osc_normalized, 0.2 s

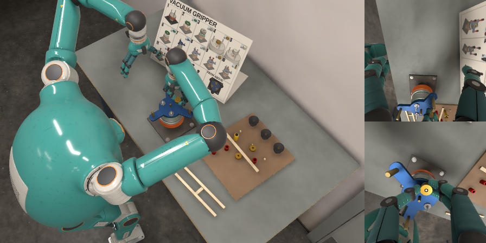R 432 12 145, 0 0 -100, 56 -83 0, 16, tips 0 -17 145, 12 14 146, -12 17 147. L 385 218 164, -1 0 -100, 100 9 -1, 126, tips 0 84 140, 12 -83 141, -12 -83 141. Base. Camera 63 -672 1284, 25 44 -86, 87 -50 0

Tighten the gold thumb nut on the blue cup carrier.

[0.007, 0.005, -0.001, -0.001, -0.001, -0.415, 0.99, 0.000, 0.003, -0.006, 0.000, 0.000, 0.000, 0.000, 0.000, 0.000, 0.000, 0.000, 0.000, 0.000, 0.000, 0.000, -1.00, 0.000, 0.000, 0.000, 0.000, 0.000, 0.000, 0.000, 0.000, 0.000, 0.000, 0.000, 0.000]
